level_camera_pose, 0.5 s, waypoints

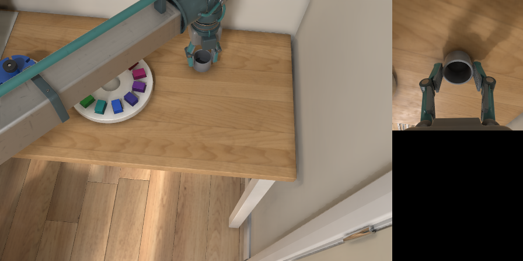R 46 770 578, 0 100 0, 97 0 24, 51. Base. Camera 801, 3 90 43, 100 -4 0
R511692395500600500597500524051 B500500500

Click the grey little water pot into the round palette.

R511690394500600500597500524040
